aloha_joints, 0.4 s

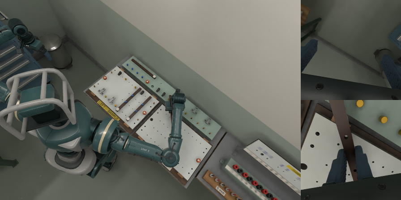R joints 87 92 -75 106 -89 101 -8, 355 -492 51, 2 -3 -100, 37 -93 3, 16. L joints -1 121 22 111 126 -96 29, 339 362 194, 0 0 -100, 0 100 0, 110. Torso joints 255. Base. Camera -59 -402 1047, 40 6 -91, 34 -94 9
[-0.014, 2.112, 0.378, 1.929, 2.205, -1.674, 0.503, 1.00, 1.523, 1.600, -1.316, 1.843, -1.546, 1.756, -0.142, 0.15, 0.255, 0.000, 0.000, 0.000]

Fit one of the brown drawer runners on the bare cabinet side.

[-0.013, 2.112, 0.378, 1.930, 2.204, -1.674, 0.503, 1.00, 1.508, 1.729, -1.305, 1.925, -1.515, 1.753, 0.111, 0.00, 0.255, 0.000, 0.000, 0.000]
